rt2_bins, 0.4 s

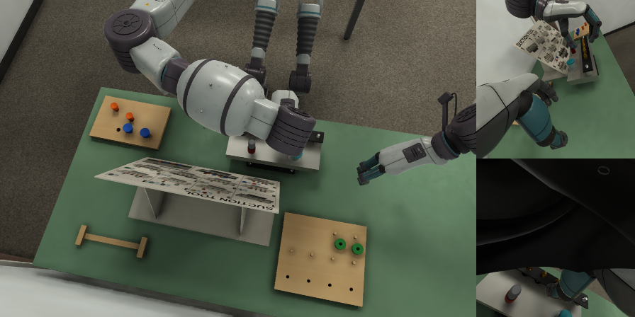R 625 38 944, -4 -2 -100, -100 -1 4, 46, tips 22 25 153, 34 91 154, 9 91 155. L 707 326 931, -1 0 -100, -47 88 0, 76, tips 21 -11 153, 34 -107 155, 9 -107 154. Base. Camera 1052 36 1772, -35 -10 -93, -19 98 -3

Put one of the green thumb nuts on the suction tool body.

0 126 110 146 128 128 94 172 128 131 128 127 127 128 128 127 128 164 116 123 128 127 133 156 128 120 128 128 139 128 128 139 128 128 128 128
